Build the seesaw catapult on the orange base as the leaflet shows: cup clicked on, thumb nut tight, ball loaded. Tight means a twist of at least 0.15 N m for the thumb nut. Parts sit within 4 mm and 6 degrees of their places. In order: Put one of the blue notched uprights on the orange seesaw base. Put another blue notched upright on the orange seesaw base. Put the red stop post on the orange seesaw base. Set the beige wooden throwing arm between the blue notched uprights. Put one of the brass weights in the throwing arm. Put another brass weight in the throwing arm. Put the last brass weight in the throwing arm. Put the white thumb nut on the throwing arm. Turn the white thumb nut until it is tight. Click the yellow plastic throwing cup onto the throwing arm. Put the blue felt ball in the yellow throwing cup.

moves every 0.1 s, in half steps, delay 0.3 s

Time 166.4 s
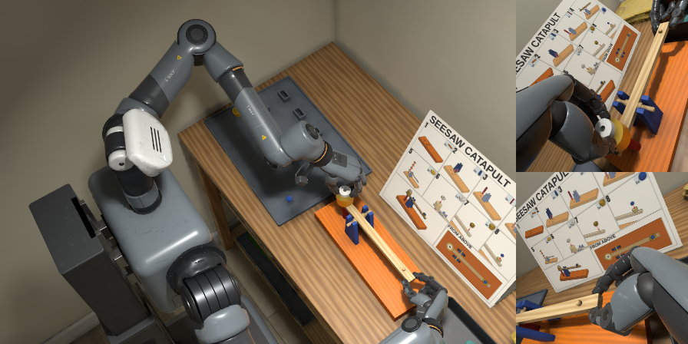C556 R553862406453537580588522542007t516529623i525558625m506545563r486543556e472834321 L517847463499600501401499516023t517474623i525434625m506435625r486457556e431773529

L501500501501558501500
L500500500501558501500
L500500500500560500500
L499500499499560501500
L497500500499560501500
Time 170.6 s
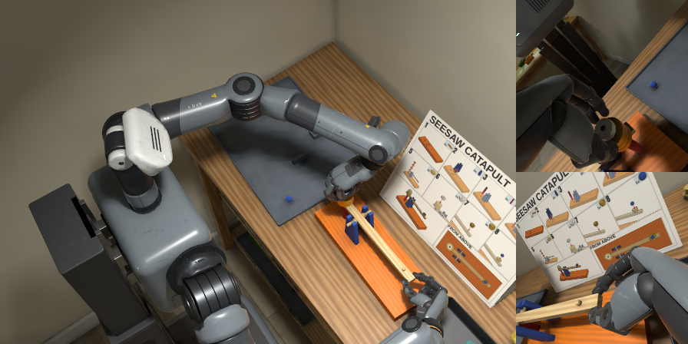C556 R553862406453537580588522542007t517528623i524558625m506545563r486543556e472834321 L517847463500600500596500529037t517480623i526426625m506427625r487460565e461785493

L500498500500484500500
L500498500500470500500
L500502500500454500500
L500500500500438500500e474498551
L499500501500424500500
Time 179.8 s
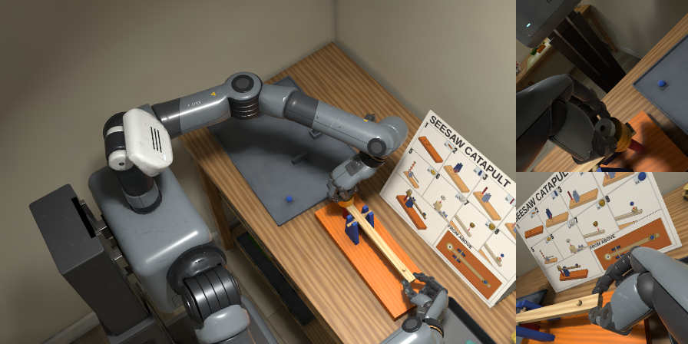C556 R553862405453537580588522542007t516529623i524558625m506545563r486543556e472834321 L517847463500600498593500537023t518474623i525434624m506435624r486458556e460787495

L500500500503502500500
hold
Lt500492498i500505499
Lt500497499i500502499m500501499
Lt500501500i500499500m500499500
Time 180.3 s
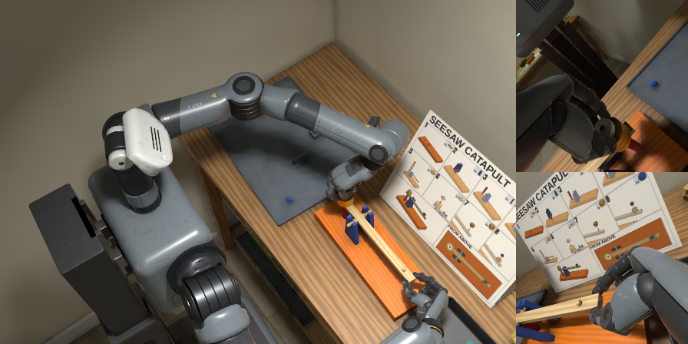C556 R553862406453537580588522542007t516529623i524558625m506545563r486543556e472834321 L517848463500600499596500529023t517474623i525434624m506435624r486458556e461785493

Lt500501500i500499500m500499500
Lt500502500i500498500m500498500
Lt500502500i500498500m500498500
Lt500504500i500496500m500495500r500500501
Lt500505500i500495500m500494500r500501505
Lt500503500
Lr500501505
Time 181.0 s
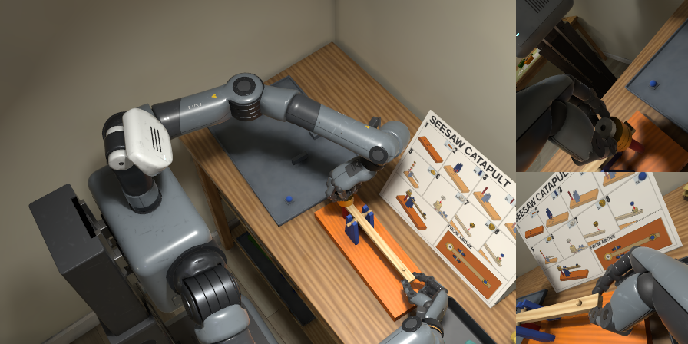C556 R553862406453537580588522542007t516529623i524558625m506545563r486543556e472834321 L518848463500600499596500529028t517476623i525432625m506432624r486458556e461785493

Lr500501505
Lr500501505e499510504
Le497518508
Le496524507
L500498500500494500500r500500501
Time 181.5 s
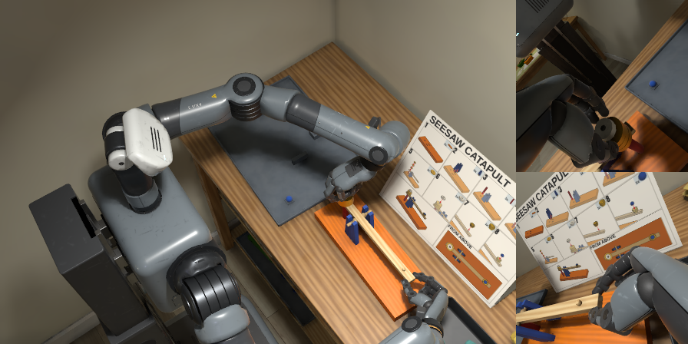C556 R553862406453537580588522542007t516529623i524558625m506545563r486543556e472834321 L517848463500600500596500529037t517480623i526427625m506427624r487459563e461785493

L499498499500486500500
L500498500500472500500e493490518
L499500501500458500500
L499500501500442500500
L500500500500426500500
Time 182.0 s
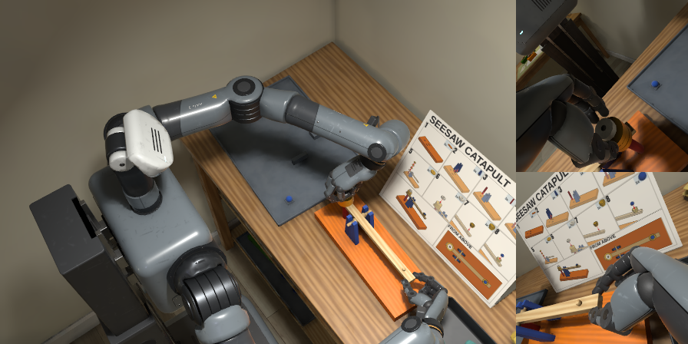C556 R553862406453537580588522542007t516529623i524558625m506545563r486543556e472834320 L517847463500600500594500534037t517480623i526427625m506427624r487460567e460789495

Rt505516496i499485494 L500500503499416499500
L499498501499414499500
L499498501497414500500
L500500500497412500500
L500500500499412499500e440476562
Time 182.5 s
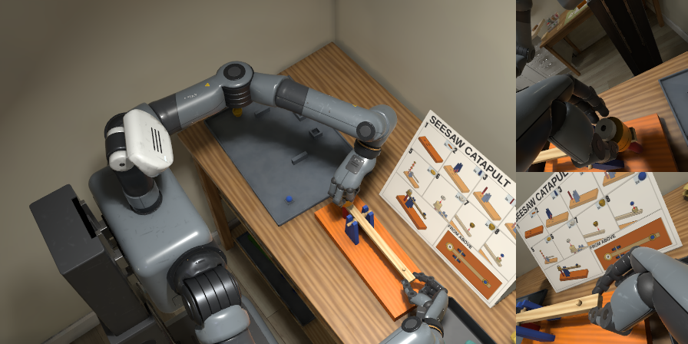C556 R553862406453537580588522542007t517528623i524558625m506545563r486543556e472834320 L518848463500600501558499581037t517480623i526427625m506427624r487460567e453789509

L497500500499414499500
L497500500499416499500
L500502500500418500500
L500500500501422499500e472444514
L499500499500428497500
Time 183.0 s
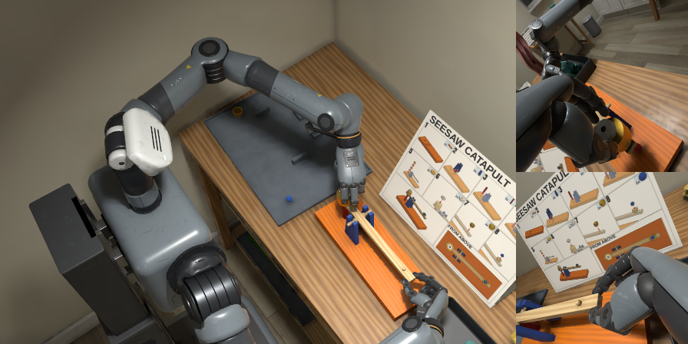C556 R553862406453537580588522542007t517528623i524558625m506545563r486543556e472834321 L518847463500600501479499598037t517480623i526427625m506427624r487460567e438784526

L497498497499434499500e483484508
L497500497499432499500
L499500501501426499500
L500500500501420499500
L500500497500416497500
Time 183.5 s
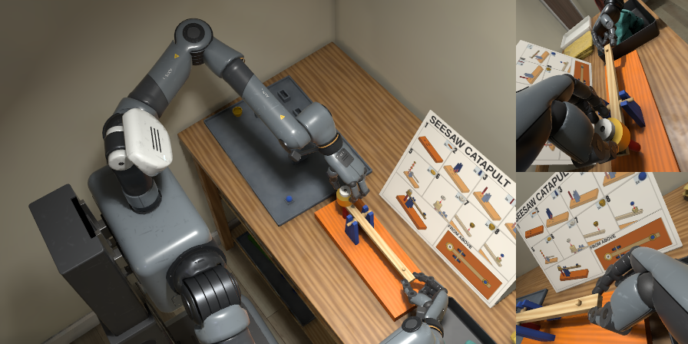C556 R553862405453536580588522542007t517528623i524558625m506545563r486543556e472834321 L518847463499600501420499560037t517480623i526427625m506427624r487460567e430774530

L500500497499414499500e537522475
L500500500500412500500
L500500500503412500500
L500500500503412500500e560508447
L500502500501414501500
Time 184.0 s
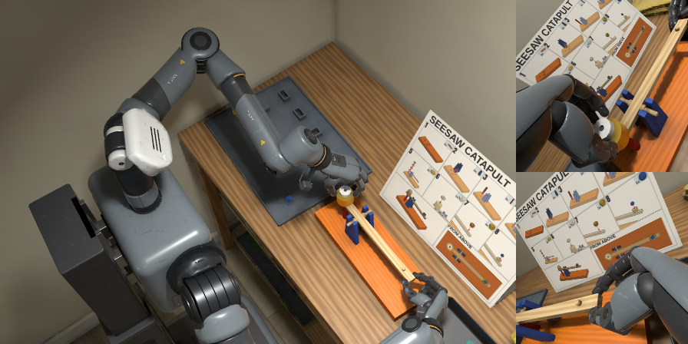C556 R553862406453537580588522542007t517528623i524558625m506545563r486543556e472834321 L517847463499600500401499487037t517480623i526427625m506427624r487460567e434781529

L500500500501416501500
L499502499501426501500e546514447
L497502497501438501500e536492454
L499500499501454501500e526478461
L499498499501472501500
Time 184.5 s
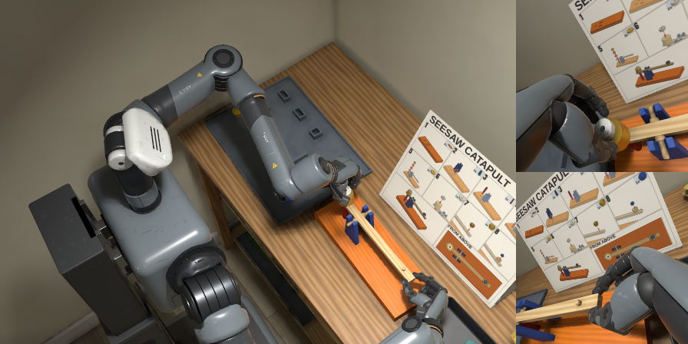C556 R553862406453537580588522542007t517528623i524558625m506545563r486543556e472834321 L518847463500600499442500418037t517480623i526427625m506427624r487460567e448786516

L497498500500486503500e507486487
L499498501
hold
L500500500500500500500
L500500500
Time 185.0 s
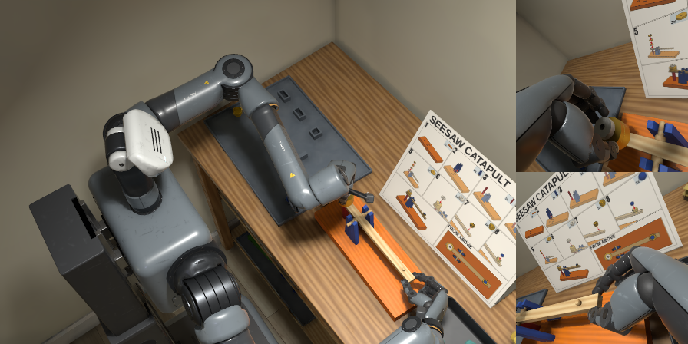C556 R553862406453537580588522542007t517528623i524558625m506545563r486543556e472834320 L517847463499600500477500403037t517480623i526427625m506427624r487460567e454783507

Lt500495500i500505500m500505500
hold
Li500505500m500505500
Lt500496500i500505500m500505500
Li500505500m500505500
Lt500496500i500499500m500505500
Lt500498499i500501499m500501499
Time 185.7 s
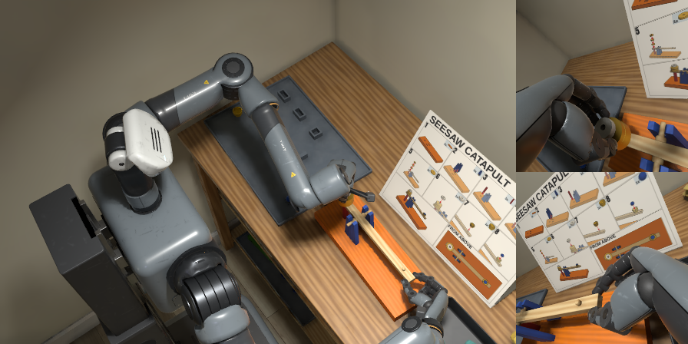C556 R553862406453537580588522542007t517528623i524558625m506545563r486543556e472834321 L517847463499600500477500403028t517476623i526431625m506431624r487460567e454782507

Lt500494499i500504499m500502499r500500498
Lt500492498i500506499m500503498r500500497
Lt500494499i500504500m500503499r500500497
Lt501493499i500505499m500504499r500500497
Lr500500497
Lr500500497
Lt500492498r500500497
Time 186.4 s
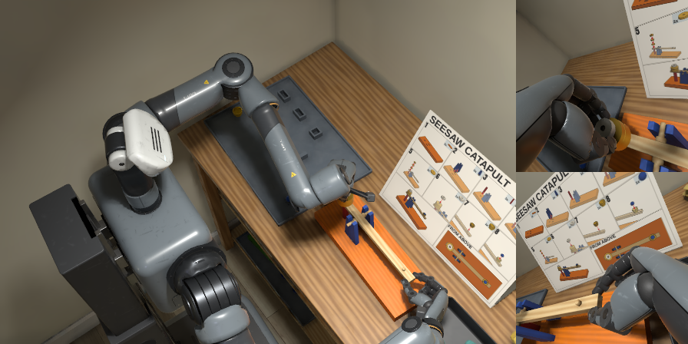C556 R553862406453537580588522542007t517528623i524558625m506545563r486543556e472834321 L517847463499600500477500403023t517473623i525433625m506434624r487460564e454782507

Lr500500497
L500500500500504500500
L500500500500508500500t501492498r500499498e499488501
L500500500500518500500e496476504
L500500500500528500500m500504498r500499499e489472514
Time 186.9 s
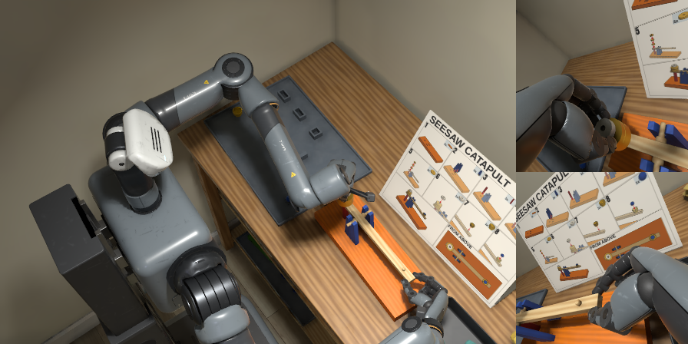C556 R553862406453537580588522542007t517528623i524558625m506545563r486543556e472834321 L517847463499600500477500403023t517473624i525434625m506434625r487460559e454782507

L499500501500538500500t501491498i500505499r500499499
L500500500500550500500
L500500500499556499500i500506499r500499499
L499500501499558499500m500505499
L499500501500558500500
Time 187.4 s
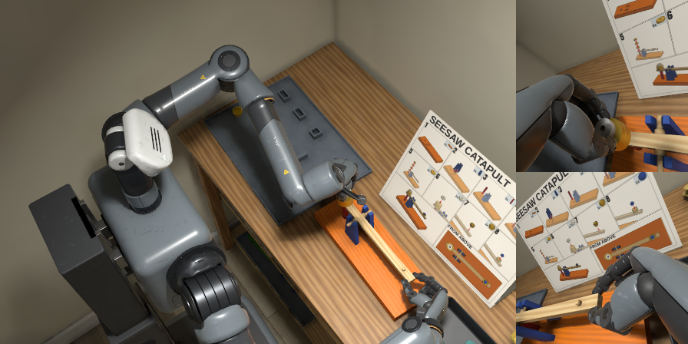C556 R553862405453537580588522542007t517528623i524558625m506545563r486543556e472834321 L517847463499600500457500410023t517473623i525434625m506435624r487458557e452777510

L500500500500558500500t501490498
L500500500499558501500
L500500500499558501500
L500500500499558499500
L497500500499558499500e464492526
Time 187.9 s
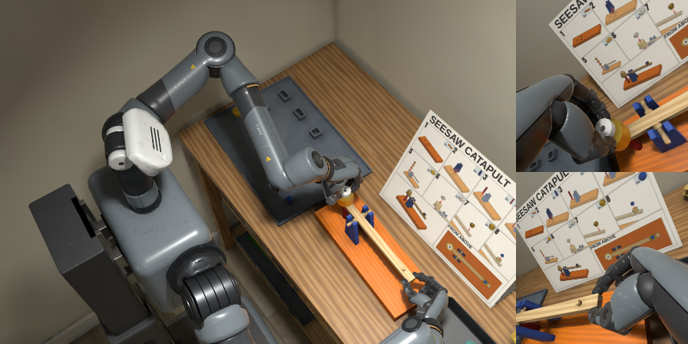C556 R553862406453537580588522542007t517528623i524558625m506545563r486543556e472834321 L518847463500600501416500446023t517473623i525434625m506435625r486457556e443775521

L500500500500558500500
L500500500499558501500
L500500500499558501500
L500500500499558499500e486474503
L500500500499558499500
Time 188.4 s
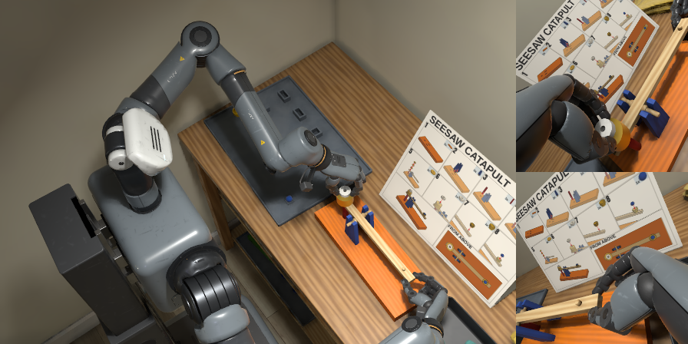C556 R553862406453537580588522542007t517528623i524558625m506545563r486543556e472834321 L517847463500600501400500499023t517474624i525434625m506435625r486457556e433774528

L500500500500558500500
L501500501501560501500
L501500501501558501500
L500500500500558500500
L499500499500560500500
